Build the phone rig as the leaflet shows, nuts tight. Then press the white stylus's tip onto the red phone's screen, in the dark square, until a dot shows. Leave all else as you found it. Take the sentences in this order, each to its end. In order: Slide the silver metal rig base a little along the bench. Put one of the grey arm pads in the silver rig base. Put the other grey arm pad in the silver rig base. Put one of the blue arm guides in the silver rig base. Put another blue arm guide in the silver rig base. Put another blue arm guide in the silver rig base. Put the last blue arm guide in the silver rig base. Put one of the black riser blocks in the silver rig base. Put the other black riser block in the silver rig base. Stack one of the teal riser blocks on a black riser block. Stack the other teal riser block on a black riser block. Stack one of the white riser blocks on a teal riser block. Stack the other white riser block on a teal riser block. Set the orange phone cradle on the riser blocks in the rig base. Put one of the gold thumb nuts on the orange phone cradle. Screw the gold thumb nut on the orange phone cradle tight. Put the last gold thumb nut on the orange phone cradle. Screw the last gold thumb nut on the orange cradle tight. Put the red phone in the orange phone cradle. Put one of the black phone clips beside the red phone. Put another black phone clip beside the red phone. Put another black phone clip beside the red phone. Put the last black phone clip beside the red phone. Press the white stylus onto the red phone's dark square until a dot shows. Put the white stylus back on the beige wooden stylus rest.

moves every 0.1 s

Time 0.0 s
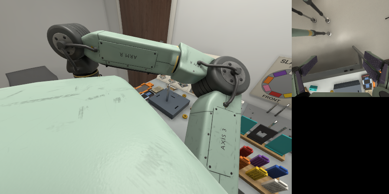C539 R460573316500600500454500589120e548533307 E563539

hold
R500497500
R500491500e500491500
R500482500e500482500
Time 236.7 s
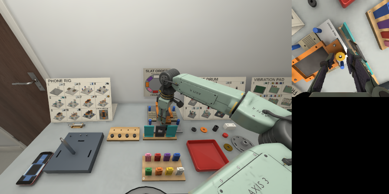C536 R528609350500600500447500415037e580549277 E500536

R500499500500488500500
R500500500500474500500
R500501500500458500500e504517505
R500501500500446500500
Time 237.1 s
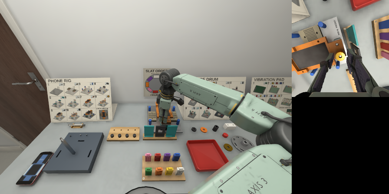C536 R528609350500600500478500402037e581553278 E500536

R500500500500439500500
R500500500500437500500
R500500500501438500500
R500500500500437500500
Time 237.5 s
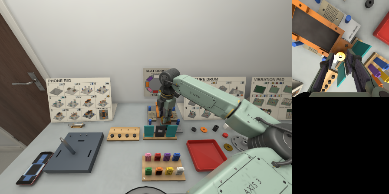C536 R528608350500600500561500421037e583560280 E500536

R500500500500438500500e500503502
R499500500500438500500
R500500500500439500500e500497499
R500500500500438500500e500498499
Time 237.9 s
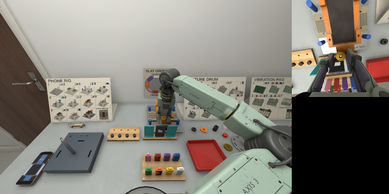C536 R527609351500600500600500496037e583562280 E500536

R501500500500437500500
R500500500500437500500e500500500
R499501500500438500500e500499500
R500500500500437500500e500500500
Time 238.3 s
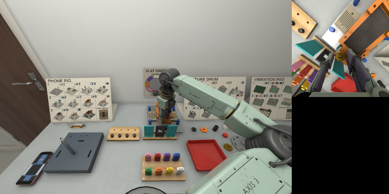C536 R528609350500600500566500575037e583562280 E500536

R500500500500437500500e500498499
R500500500500438500500
R500500500500438500500e500496498
R500500500500438500500e500498499
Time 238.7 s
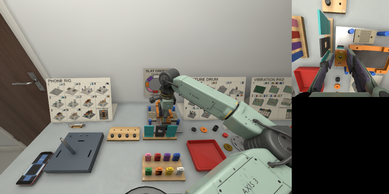C536 R527609350500600500483500599037e583562280 E500536

R501500500500438500500
R499500500500436500500e500500500
R500501500500437500500e500499499
R500500500500438500500e500500500
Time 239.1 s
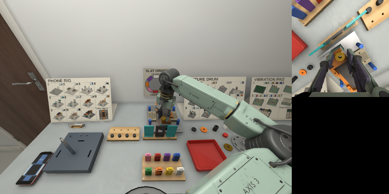C536 R528609350500600500414500550037e583562280 E500536

R500500500500437500500e500498499
R500500500500439500500
R500500500500449500500
R500500500500463500480
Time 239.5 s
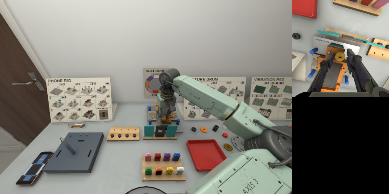C536 R528609350500600500404500471037e583564281 E500536

R500500500500479500500
hold
hold
hold
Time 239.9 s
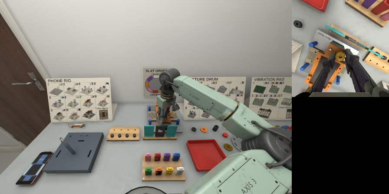C536 R528609350500600500412500453028e583565281 E500536

hold
hold
hold
R500500500500502500500
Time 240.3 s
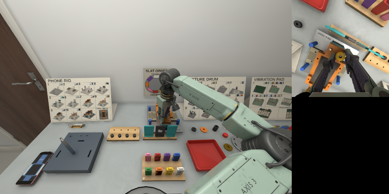C536 R528609350500600500412500453027e583565281 E500536

R500500500500513500500
R499500500500526500500
R499500500500543500500
R499500500500554500500e498481494
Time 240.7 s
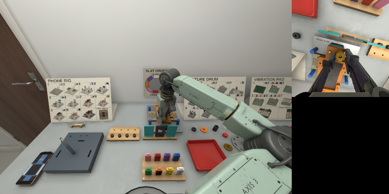C536 R528609350500600500401500486027e583563280 E500536

R499500500500561500500
R499500500500563500500
R499500500500562500500
R499500500500563500500
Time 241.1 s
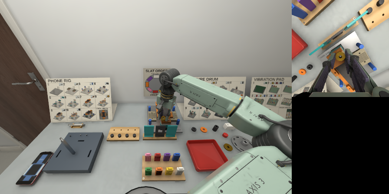C536 R528609350500600500426500567027e581554278 E500536

R499500500500562500500e497490498
R499500500500563500500e498495500
R499500500500562500500e499498500
R499500500500562500500e500499500
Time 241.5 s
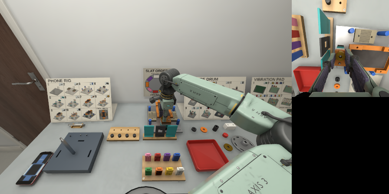C536 R528609350500600500494500600027e580551277 E500536

R499500500500562500500e500501501
R499500500500563500500e501502501
R499500500500563500500
R499500500500562500500e500500500
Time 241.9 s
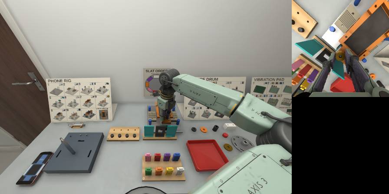C536 R528609350500600500580500560027e580551277 E500536

R499500500500563500500e500501500
R499500500500562500500e502506501
R499500501500562500500
R500500501500563500500e501502500
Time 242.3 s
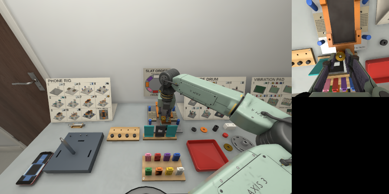C536 R528609350500600500597500476027e580551277 E500536

R500500501500563500500e500499499
R500500501500564500500e502506501
R500500500500564500500e500499499
R500500500500563500500e500501500
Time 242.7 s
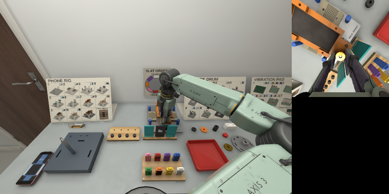C536 R528609350500600500542500409027e581551277 E500536

R500500500500562500500e499498500
R500500500500561500500
R500500500500551500500
R500500500500537500500e496489498
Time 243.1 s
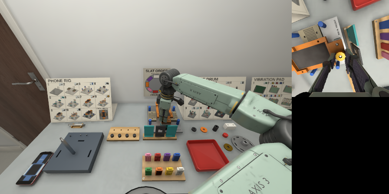C536 R528609350500600500462500407027e580548276 E500536

R500500500500520500500
hold
hold
hold
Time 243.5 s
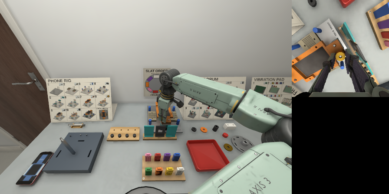C536 R528609350500600500447500415027e579547276 E500536

R500500500500500500515
R500500500500500500510
hold
hold
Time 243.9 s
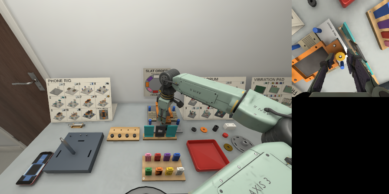C536 R528609350500600500447500415037e579547276 E500536

hold
hold
R500500500500494500500
R500500500500482500500
R500500500500466500500
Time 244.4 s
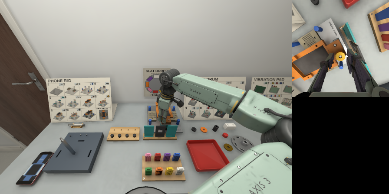C536 R528609350499600500456500410037e580548276 E500536

R500500500500451500500
R500500500500441500500
R500500500500437500500
R500500500501436500500e505523506
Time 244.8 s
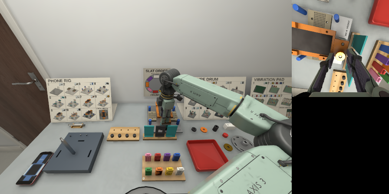C536 R528609350499600500530500405037e582555278 E500536

R500500500500437500500
R500501500500437499500
R500501501500438499500e501511504
R500500500500436500500e500502501
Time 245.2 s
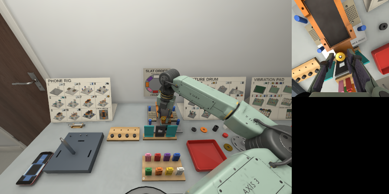C536 R528609350500600500593500463037e583562280 E500536

R500499500500437500500
R500500500500438500500e501501499
R499501500500437500500e500499499
R500500500500437500500
